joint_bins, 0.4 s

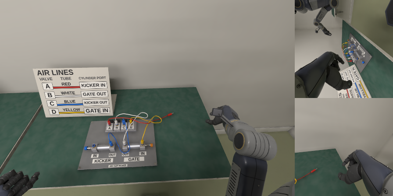R joints -20 -5 42 135 8 -76 31, 420 -290 224, 44 24 -86, 74 -65 20, 14, tips 15 27 125, 15 67 126, 7 44 74, -10 40 66, -21 39 60. L joints -25 -53 91 114 116 -95 -140, 226 383 225, 79 4 -62, -5 100 1, 41, tips 16 -8 124, 15 -85 125, 6 -44 74, -10 -40 66, -21 -39 60. Torso joints 686. Base. Camera 110 -3 697, 68 -3 -74, -5 -100 0

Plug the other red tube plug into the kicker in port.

163 193 169 88 141 93 88 36 128 128 128 128 128 128 128 128 128 128 128 128 128 128 128 128 127 129 128 129 128 129 109 128 128 128 128 128 128 128 128 128 128 128 128 128 128 128 127 128 128 128
